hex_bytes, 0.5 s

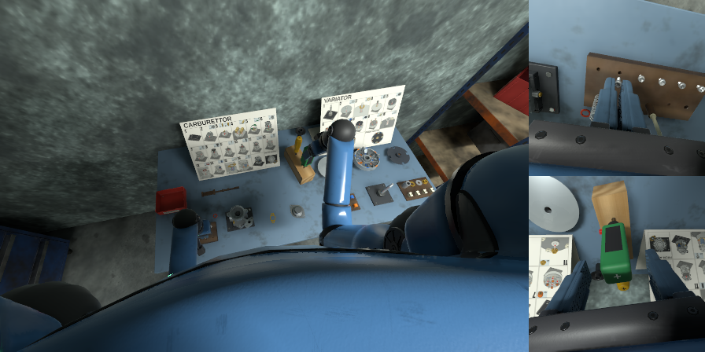R 202 692 462, -13 95 30, -92 0 -40, 70. L -251 869 173, 0 100 0, -98 0 -21, 8. Base. Camera 931, 0 89 46, 100 0 0

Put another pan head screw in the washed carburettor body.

8008008008008008004186595764FF8227C681DFFF800800800
